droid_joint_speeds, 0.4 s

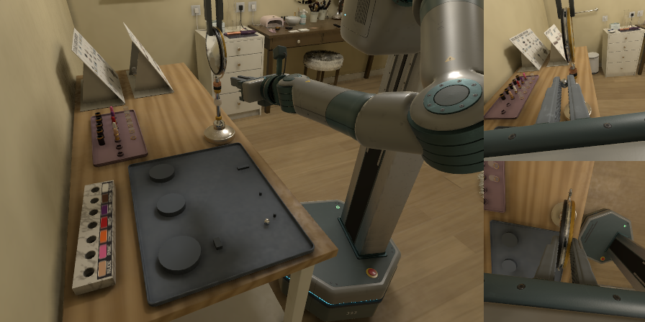R joints 118 28 -112 112 -70 74 149, 535 -105 388, 0 -1 -100, -95 -30 0, 20. L joints 53 64 -87 133 -23 -6 -99, 480 77 291, 40 -89 -21, -91 -41 0, 12. Torso joints 845. Base. Camera 561 920 614, -9 -81 -58, -99 11 0

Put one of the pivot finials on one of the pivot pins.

[0.00, 0.00, 0.00, 0.00, 0.00, 0.00, 0.00, 1.00, -0.36, -0.37, 0.52, -0.21, -0.09, 0.33, -0.01, 1.00, 0.000, 0.000, 0.000, 0.000]
